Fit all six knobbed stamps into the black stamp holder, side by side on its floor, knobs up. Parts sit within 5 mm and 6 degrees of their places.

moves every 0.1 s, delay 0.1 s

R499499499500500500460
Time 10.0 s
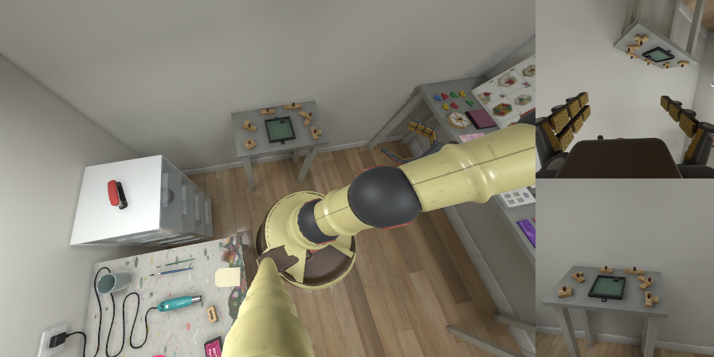C568 R626648356446531578425525438132e599548287

R498499501499499500460
R496500503499498499460
R488502510496493496500
R479505520492487493500
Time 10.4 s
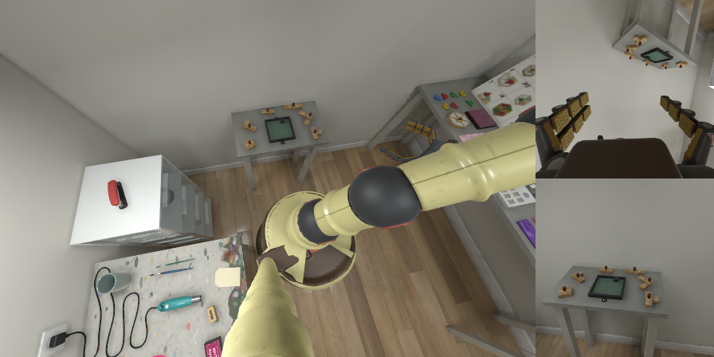C568 R624649358443535574429525434126e598548289

R470509531488481488460
R464513538486476484460
R462515541486474481460
R464515542487474479460
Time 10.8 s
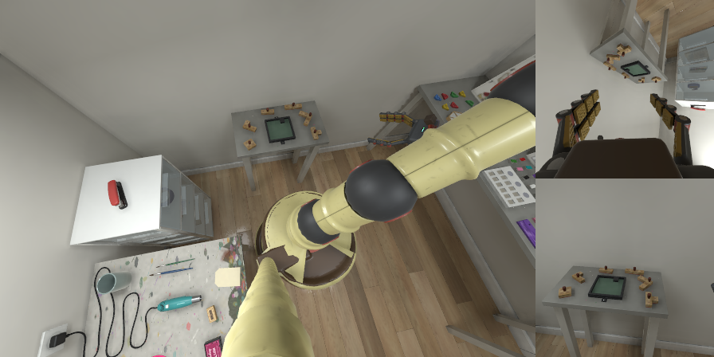C568 R610655373433560544461522410091e590546303

R466514543490474477460
R468514545493473476460
R469514546497474475460
R470513547500475476500
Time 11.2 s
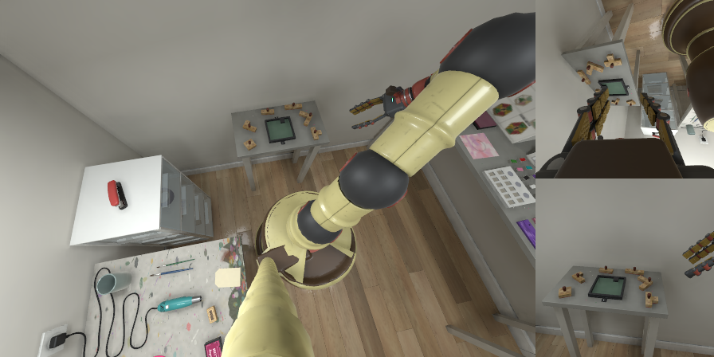C569 R595662393449585510507516402054e578546320

R470511547502476477500
R470511548504476478500
R469511548506477479500
R468511547508478481500
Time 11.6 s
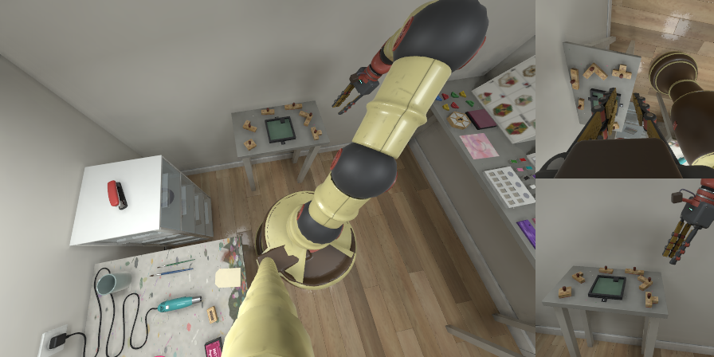C569 R584667412474597500543511410033e568548329

R467510547509479482500
R467510547510480484500
R465510546511480486500
R463509545512480487500
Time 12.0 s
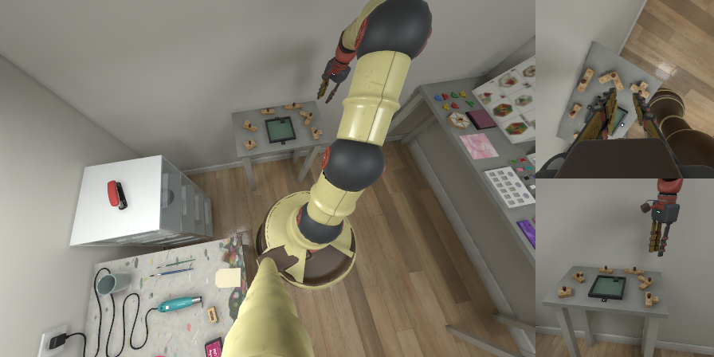C569 R568673435501599510574506433033e552553341

R460508543512480488500
R458507541512481489500
R460507535511483491500
R466506528510486494500
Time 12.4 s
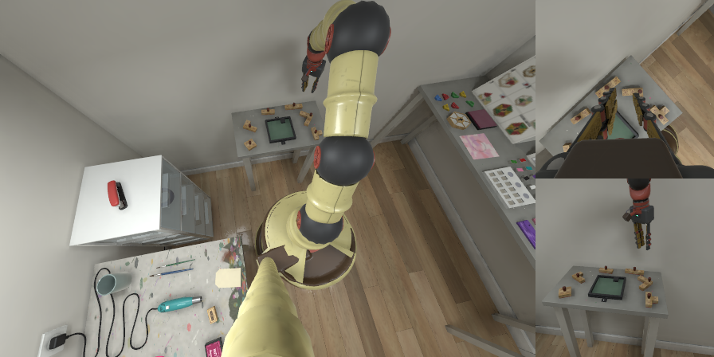C569 R550678453512595528590501457033e541557346

R477504517508490496500
R489502507505495498500
R497499501502498500500
hold
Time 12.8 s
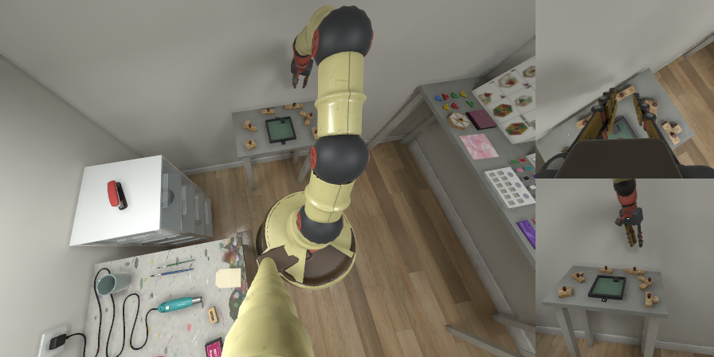C569 R543679458513592536594500467033e538559347

hold
hold
hold
hold
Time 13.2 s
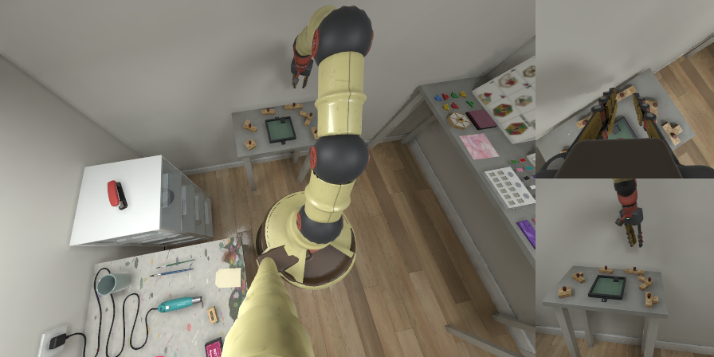C569 R543679458512592536594501467033e538559347

hold
R500496497
hold
hold
hold
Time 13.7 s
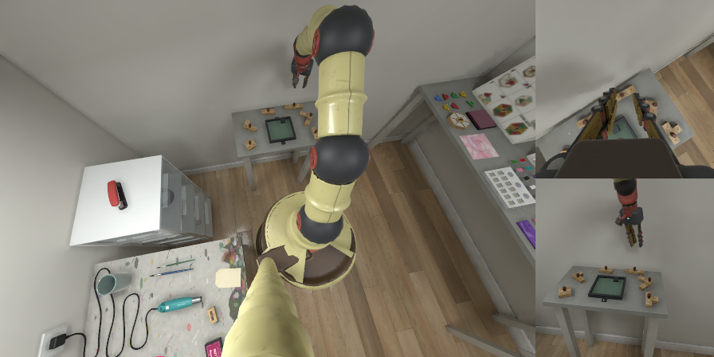C569 R543679458512592536594501466033e538558347

hold
hold
R499501498
R499507498e499512504
R500515498e499520504
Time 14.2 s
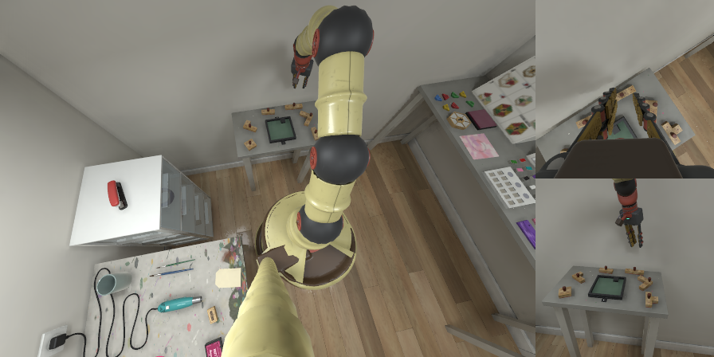C569 R543679458512592536594501467033e538558347

R500521498e499525505
R500520499e499524505
R499518499e498523504
R499516499e498522504
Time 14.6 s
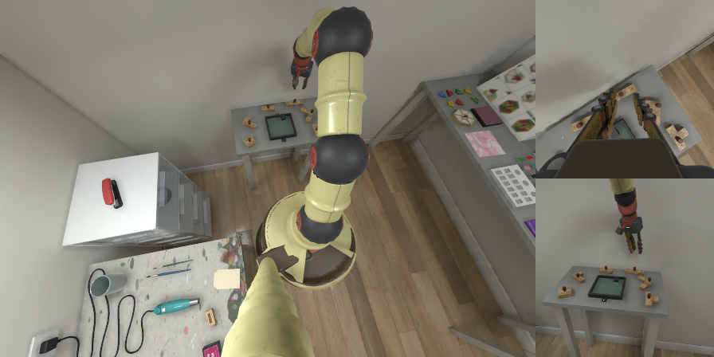C569 R543681458512593536594501466033e538559348

R499515499e499521504
R500515499e499521504
R500515499e499521504
R500514498e499520503
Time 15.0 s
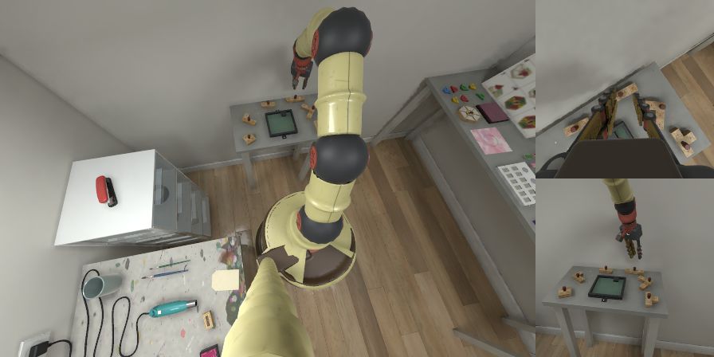C569 R543681458512593536594501466033e538560348

R499513499e499520503
R499514498e499521503
R499512499e499520502
R500505499e499514502
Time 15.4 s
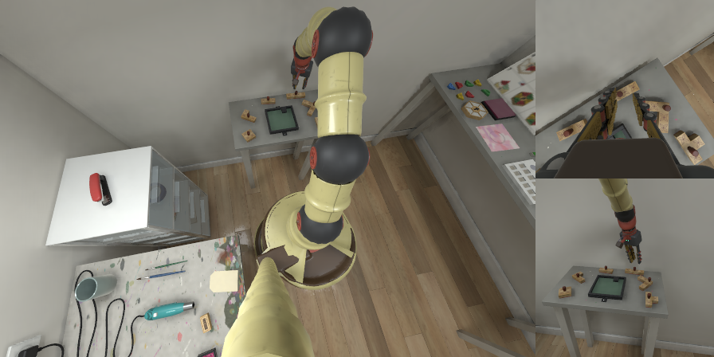C569 R543680458512593536594501466033e538559347

hold
hold
hold
hold
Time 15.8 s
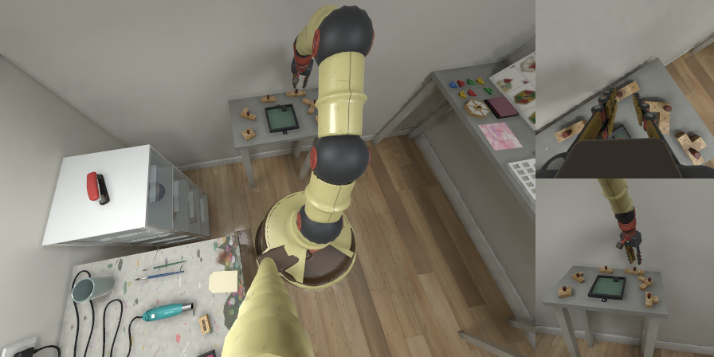C569 R543679458512592536594501466033e538559347

R498501499
R496502499
R494506499501500499500
R494509500
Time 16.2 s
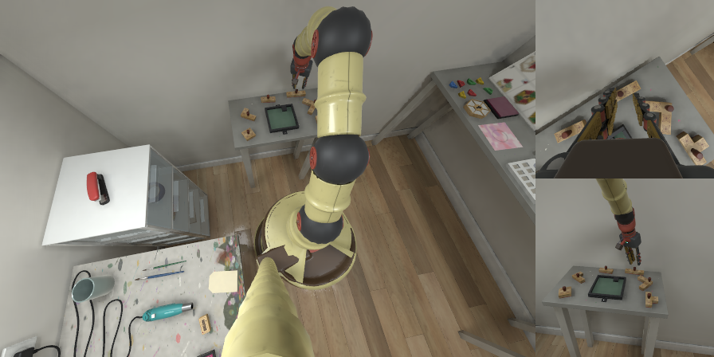C569 R542681458513592536594500466033e537560348

R494512500
R495511502
R498511503
R500511503
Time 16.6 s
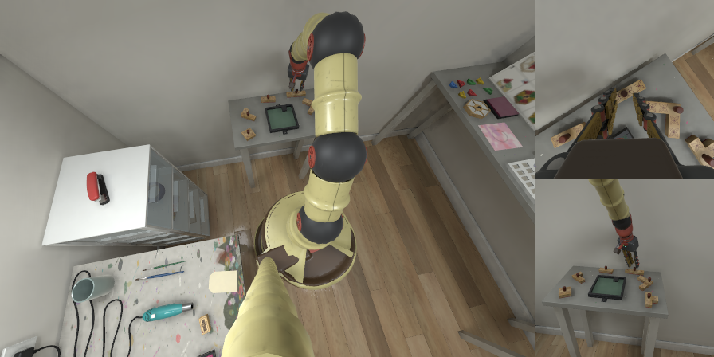C569 R540686460513592537594500466033e536563351

R502511503
R502509503
R501507502
R500503500
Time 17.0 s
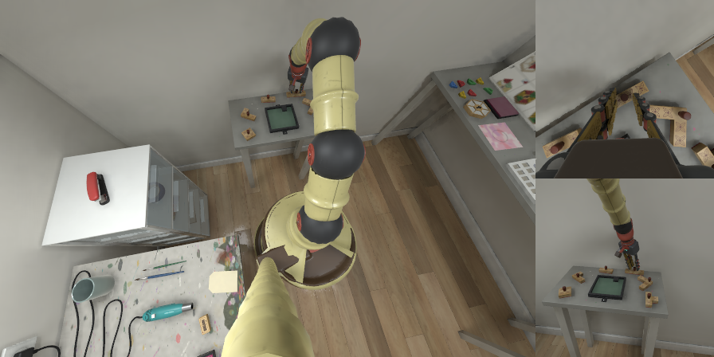C569 R541692461513592536594500466033e536567353

hold
R500499499
hold
hold
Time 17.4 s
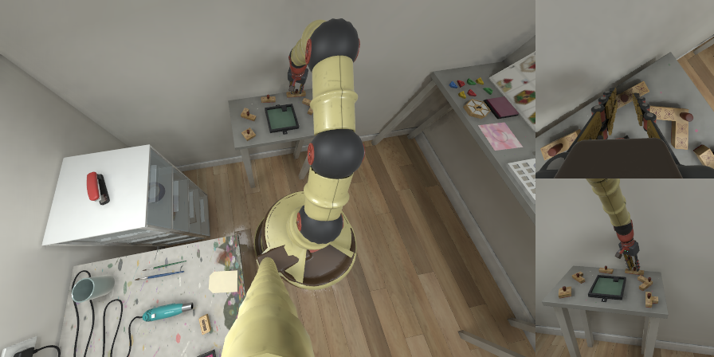C569 R541692462513592537594500467033e536567354

R500499499500500500467
hold
hold
hold
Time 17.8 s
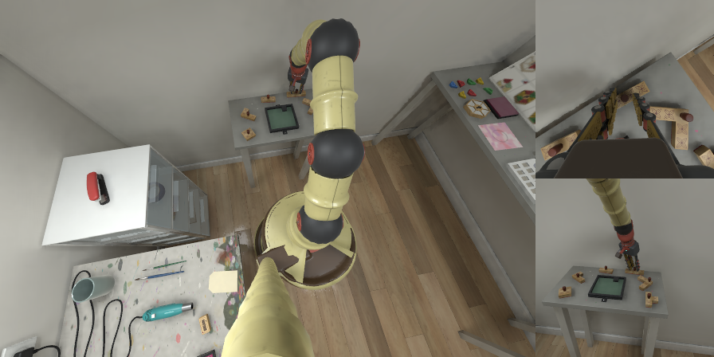C569 R541692462513592537594500466026e536567354

R499498498
hold
hold
hold
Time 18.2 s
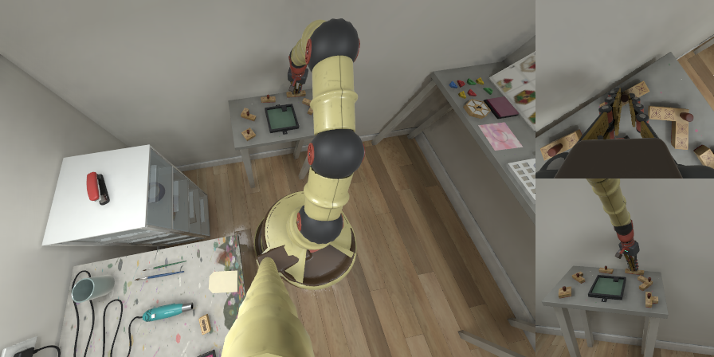C569 R541692461513592537594500467014e536567354

R500497499
R500492499
R499486497500498500500
R494480491500492500500
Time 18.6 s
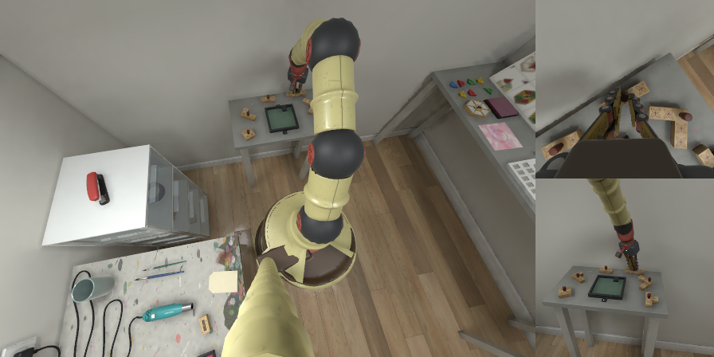C569 R541690461512592537595500468014e536565352

R489479484500485500500
R483485475500477500500
R478494469500471500500
R477499466500468500500
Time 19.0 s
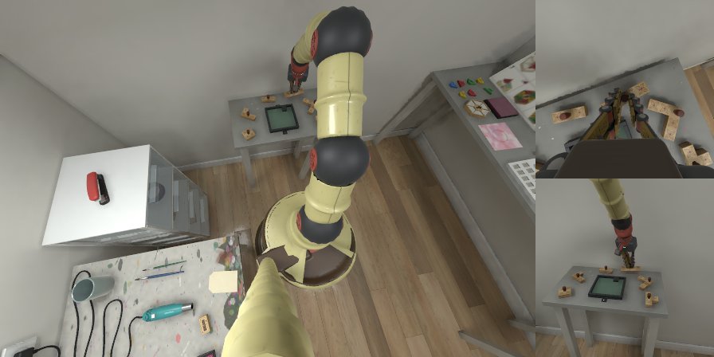C569 R535684452501592539600500499014e537557344

R477498465499467500500
R477498465499467501500
R476499465499467501500
R475500465499466501500
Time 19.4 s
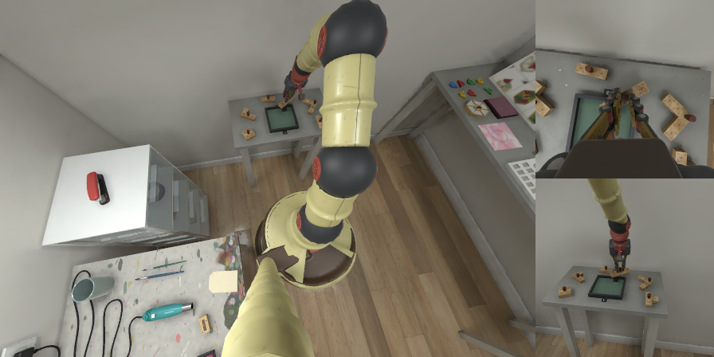C569 R526684438483592535589499546014e538552337

R475499466500465501500
R475498466500466501500
R476499466499466501500
R477500468499468500500
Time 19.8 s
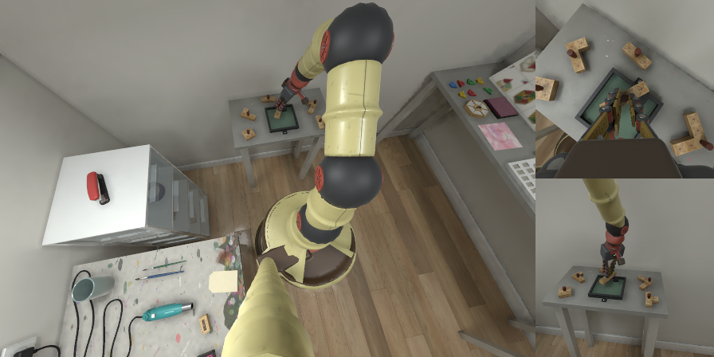C569 R516684424468592522555500583014e538551332

R479501471500471500500
R485501479500480501500
R492501488499489501500
R497500495
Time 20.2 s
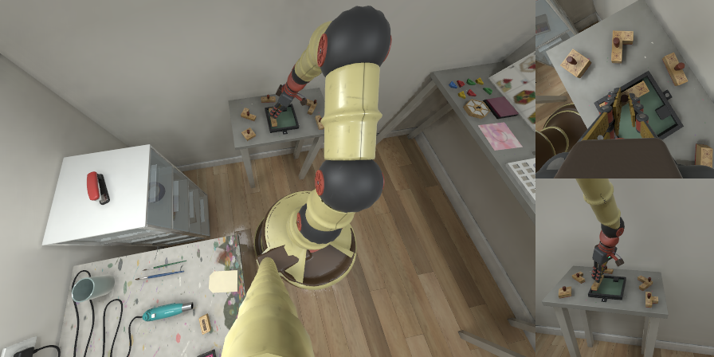C569 R510685416463592512529500596014e537551331

R499499498500498500500
hold
hold
hold
hold
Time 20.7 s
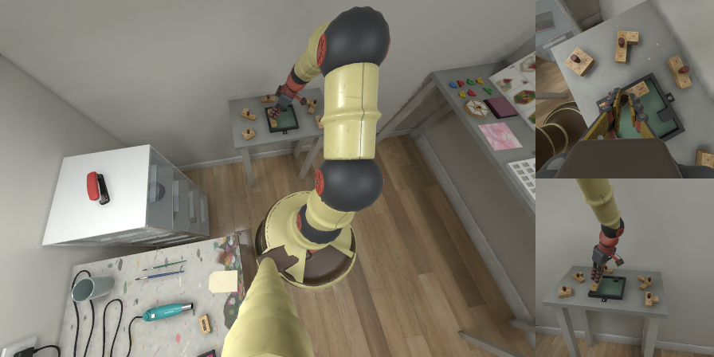C569 R510685416462592510526500597014e537551331

R500499500
hold
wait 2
R500499499
R500501499
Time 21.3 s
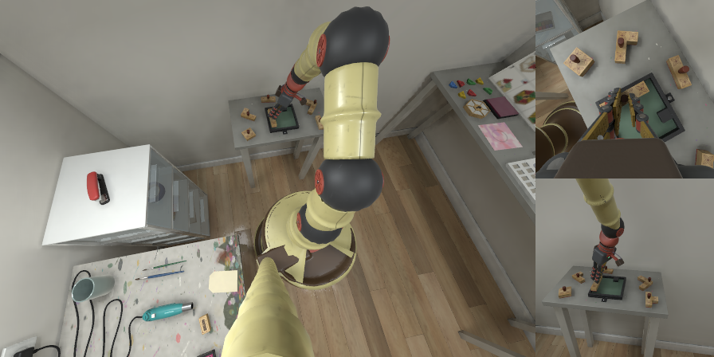C569 R510686416462592510526500597014e537552332

R500502499
R501502498
R501502498
R500503499
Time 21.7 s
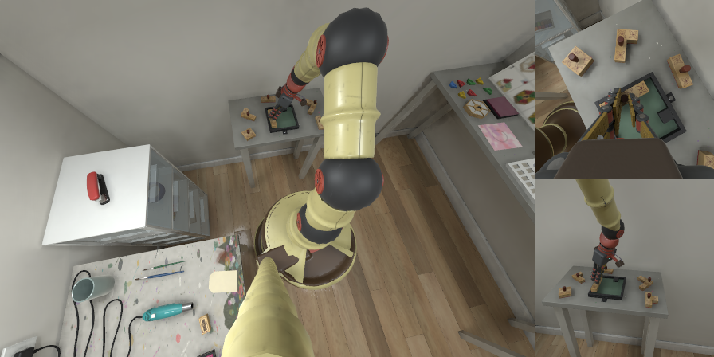C569 R510687416462592510526500597014e537552332

R500503499
R499502497
R499501496
R499501496
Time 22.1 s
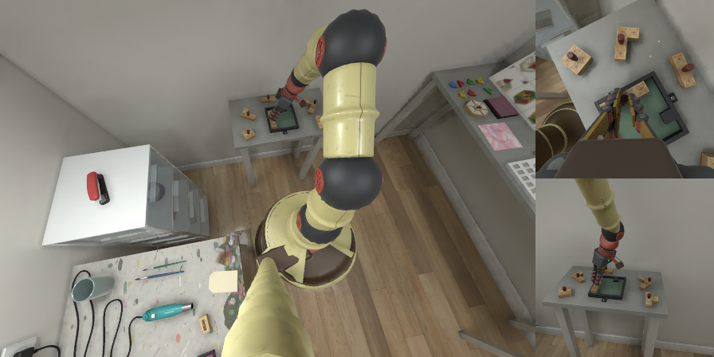C569 R510689415462592510526500597014e537553333

R499502497
R499502498
R499501499
R499500499
